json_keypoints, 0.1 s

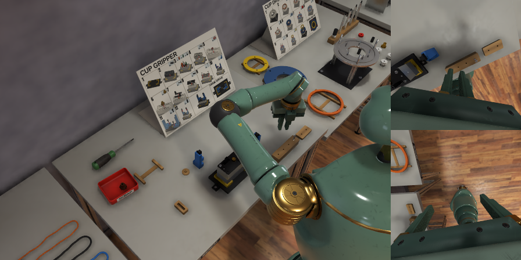R 330 -360 233, 0 0 -100, -77 -64 0, 110. L 464 49 140, 0 0 -100, -20 -98 0, 15. Base. Camera -325 598 1184, 62 -17 -76, -26 -97 0
{"right": {"points": [330.3, -359.8, 352.5, 379.7, -317.9, 232.4, 280.2, -401.6, 232.6]}, "left": {"points": [463.9, 48.6, 259.5, 460.0, 31.9, 139.5, 467.0, 66.0, 139.6]}, "base": [0.0, 0.0, 0.000]}

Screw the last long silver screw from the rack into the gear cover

{"right": {"points": [330.3, -359.9, 352.6, 379.7, -317.8, 232.5, 280.2, -401.4, 232.6]}, "left": {"points": [467.5, 17.6, 258.0, 472.5, 0.9, 138.0, 463.5, 34.5, 138.0]}, "base": [-0.1, 0.0, 0.000]}
